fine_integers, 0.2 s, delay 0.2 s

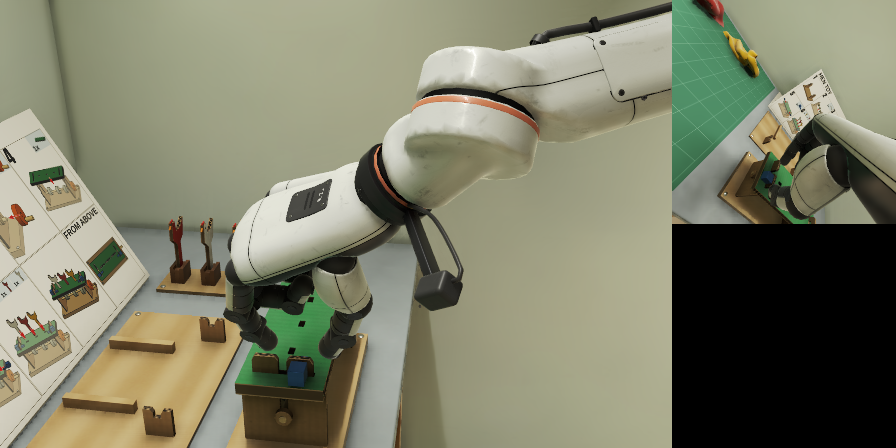R 508 91 158, 10 -36 -93, 99 15 5, 21, tips 21 38 176, 21 98 178, 9 62 105, -14 57 94, -30 55 84. Base. Camera 301 630 534, 27 -87 -41, -96 -29 -1
50819,9077,15805,18410,21216,-2942,2063,2107,3781,17645,2129,9775,17796,853,6173,10495,-1430,5717,9361,-3026,5541,8429,0,0,0

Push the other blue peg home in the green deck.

54462,4116,18756,18233,21562,-2881,1974,2103,3740,17598,2157,9546,17782,832,6207,10523,-1436,5715,9348,-3043,5622,8400,-6,2,1
